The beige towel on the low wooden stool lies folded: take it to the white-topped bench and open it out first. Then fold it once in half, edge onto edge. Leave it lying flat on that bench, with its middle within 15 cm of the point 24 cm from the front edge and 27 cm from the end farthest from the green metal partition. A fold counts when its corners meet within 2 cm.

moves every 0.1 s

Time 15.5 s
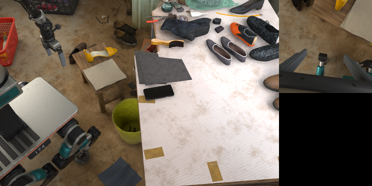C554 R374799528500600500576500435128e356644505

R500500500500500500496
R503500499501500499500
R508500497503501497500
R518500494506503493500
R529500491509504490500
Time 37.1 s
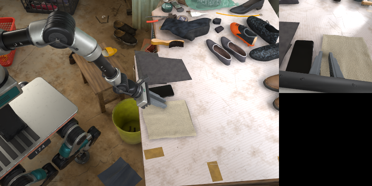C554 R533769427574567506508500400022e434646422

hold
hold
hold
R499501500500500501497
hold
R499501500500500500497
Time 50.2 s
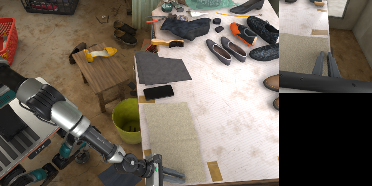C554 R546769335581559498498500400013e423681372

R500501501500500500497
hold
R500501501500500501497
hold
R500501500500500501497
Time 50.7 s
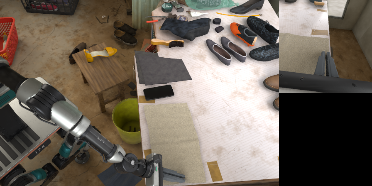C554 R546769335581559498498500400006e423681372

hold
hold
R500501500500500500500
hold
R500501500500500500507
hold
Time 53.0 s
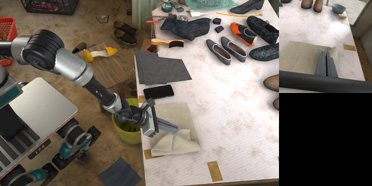C554 R541750385580560503511490401004e428641392

R493498566497496500500
R493501567497496501500
R493503567496496501500
R492507566496495501500
R492513561496495500500
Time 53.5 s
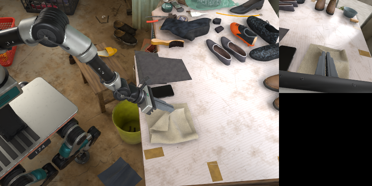C554 R538751411579560505517486402004e431637414

R493521555497496500500
R495530545497497500500
R496536534
R498536523
R498532514499499500500
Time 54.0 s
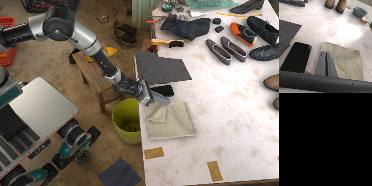C554 R537763427579561506520483404004e433644429

R499523508
hold
hold
hold
hold
R504500498
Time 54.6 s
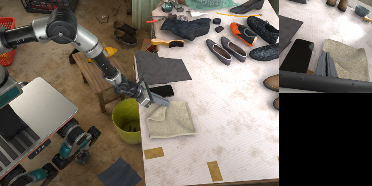C554 R536767428579561506521482404004e434649431

R508500497
R512500496
R513500496
R510500497
hold
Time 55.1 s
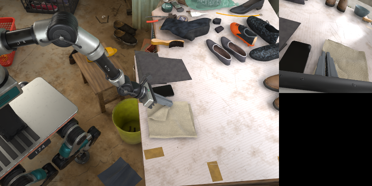C554 R541767427579561506521482404004e434651429

hold
hold
R500493499
R500484497
R502470494500501500500
R506459489500502500500
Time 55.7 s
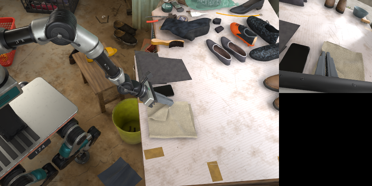C554 R541763426579561506520482404004e434648428

R512455485500507500500
R516462483500511500500
R513488495500511500500
R508515508
R500535515
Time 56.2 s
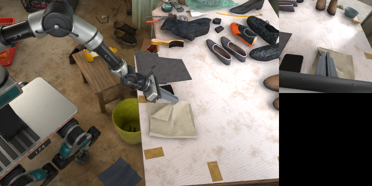C554 R545754423579561497510483402004e432643432

R496540514
R494535509
R494529506
R496519503
hold
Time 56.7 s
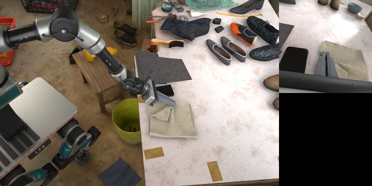C554 R544766426580561497509482402004e433654438

hold
hold
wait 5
R496501500501499500500
R492501501
R488501501500498500500
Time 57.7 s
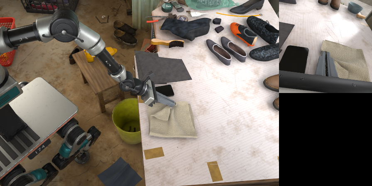C554 R543767426580560497509483402004e434654437

R488501502500497500500
R491501502
hold
R498500501
hold
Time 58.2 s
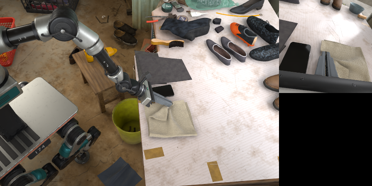C554 R539767427580560499512483402004e433652436

hold
R500501500500500500514
hold
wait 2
R500499500
R500493500502500501500
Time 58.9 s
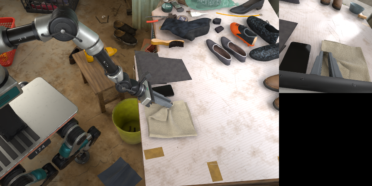C554 R539767427580560499512483402018e433652436

R500487500504500503500
R502481500508500505500
R506479502510500507500
R521483507511500507500
R536490513510500506506
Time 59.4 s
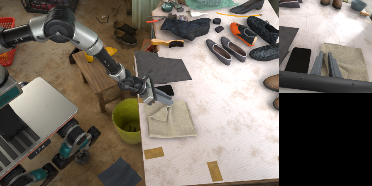C554 R541761428576565505513493401018e433645427

R542500513507500504500
R538507510
R526512506502500501500
R516516503
R508513501
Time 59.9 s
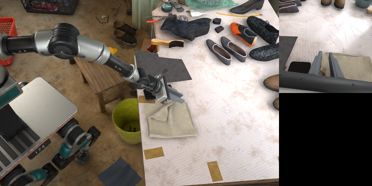C554 R554763431573567509513500401024e436658419

hold
hold
hold
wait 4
R500500501
hold
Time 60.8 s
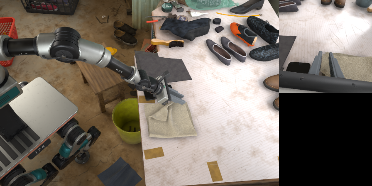C554 R555765431573567509513500401024e436660419

hold
hold
R500502501
R500504501
R500506501
R500506500
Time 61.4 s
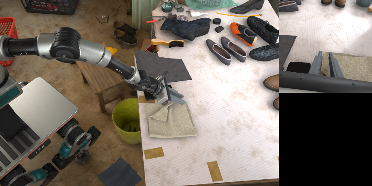C554 R555766432573567509513500401024e436661419

R500506500
R500507500
R500507500
R500507500
R500507500
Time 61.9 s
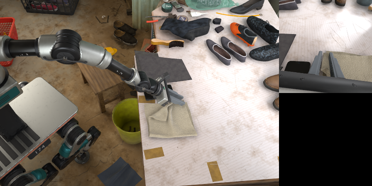C554 R555769432573567509513500401024e437663419

R500508500
R500500500
hold
hold
hold
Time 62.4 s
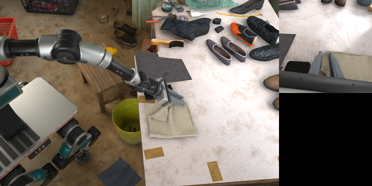C554 R555769432574567509513500401024e437664419

hold
hold
R499501500500500500497
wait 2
R500501501500500501497
hold
